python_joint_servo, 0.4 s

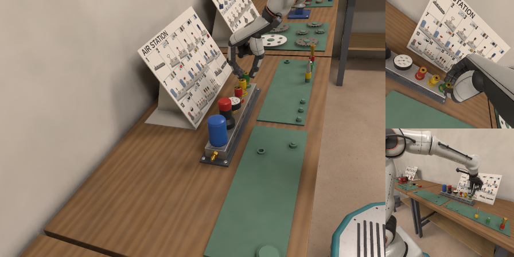R joints 22 10 92 4 53 -44, 664 -171 88, -1 1 -100, 100 -2 -1, 16, tips 21 48 176, 34 85 178, 9 85 178, -14 58 83, -31 58 75. Torso joints 249. Base. Camera 396 801 598, 38 -72 -58, -92 -37 -13
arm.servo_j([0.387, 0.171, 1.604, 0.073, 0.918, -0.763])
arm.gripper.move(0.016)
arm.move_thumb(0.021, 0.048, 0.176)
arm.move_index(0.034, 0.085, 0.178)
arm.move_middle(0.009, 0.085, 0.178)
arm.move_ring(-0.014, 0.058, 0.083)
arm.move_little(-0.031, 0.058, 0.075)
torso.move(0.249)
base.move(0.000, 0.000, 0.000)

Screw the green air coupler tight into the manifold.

arm.servo_j([0.270, 0.128, 1.659, -0.386, 0.847, 0.049])
arm.gripper.move(0.001)
arm.move_thumb(0.023, 0.066, 0.170)
arm.move_index(0.032, 0.076, 0.174)
arm.move_middle(0.008, 0.075, 0.174)
arm.move_ring(-0.014, 0.060, 0.080)
arm.move_little(-0.030, 0.059, 0.073)
